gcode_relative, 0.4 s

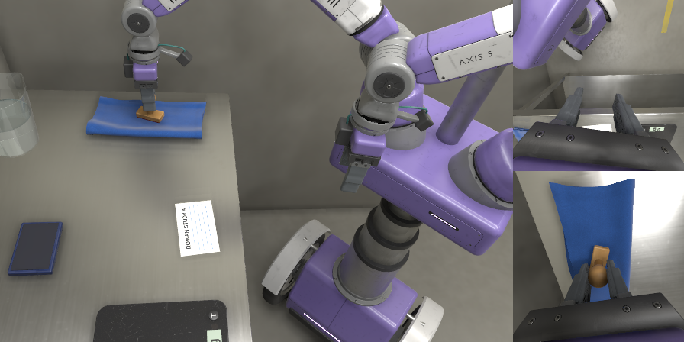R 323 -592 61, 0 0 -100, 68 74 0, 29. L 289 -90 180, 0 -1 -100, 84 55 0, 52. Camera 843 63 762, -56 -35 -75, -63 77 11

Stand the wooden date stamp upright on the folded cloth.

T1 G91 G1 X0.0 Y0.0 Z0.0 A0.0 B0.0 C0.0 S60.5
